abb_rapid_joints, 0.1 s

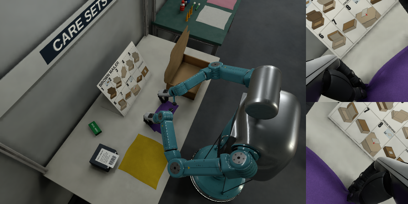R joints 69 25 -74 92 28 -78 68, 584 -97 20, 0 0 -100, 100 -4 0, 0, tips 14 35 125, 21 49 125, 6 51 126. L joints 61 21 -62 90 24 -78 55, 591 90 20, 0 0 -100, -100 4 0, 0, tips 16 -38 125, 21 -51 126, 3 -47 124. Torso joints 258. Base. Camera 327 614 1228, 22 -47 -85, -90 -43 0
T_ROB_R: MoveAbsJ [68.5,24.9,-73.7,92.1,28.1,-77.6,67.8], vmax, fine, tool0;
T_ROB_R: g_MoveTo 0.0;
T_ROB_R: Set_thumb [14.3,35.5,125.4];
T_ROB_R: Set_index [21.0,48.6,125.1];
T_ROB_R: Set_middle [5.5,50.8,126.0];
T_ROB_L: MoveAbsJ [60.9,21.2,-61.6,89.9,23.8,-78.1,54.6], vmax, fine, tool0;
T_ROB_L: g_MoveTo 0.0;
T_ROB_L: Set_thumb [15.6,-38.1,125.4];
T_ROB_L: Set_index [21.1,-50.9,125.8];
T_ROB_L: Set_middle [2.9,-47.1,123.9];
Set_torso [257.6];
Set_base [0.0,0.0,0.0];

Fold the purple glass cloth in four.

T_ROB_R: MoveAbsJ [68.5,24.9,-73.7,92.0,28.1,-77.6,67.8], vmax, fine, tool0;
T_ROB_R: g_MoveTo 0.2;
T_ROB_R: Set_thumb [19.4,72.0,108.2];
T_ROB_R: Set_index [18.5,26.9,114.4];
T_ROB_R: Set_middle [4.9,38.5,119.1];
T_ROB_L: MoveAbsJ [60.9,21.0,-61.7,89.5,23.7,-77.9,54.6], vmax, fine, tool0;
T_ROB_L: Set_thumb [19.1,-74.1,107.6];
T_ROB_L: Set_index [18.5,-26.7,113.7];
T_ROB_L: Set_middle [5.2,-39.5,119.0];
Set_base [-0.1,-0.2,0.0];
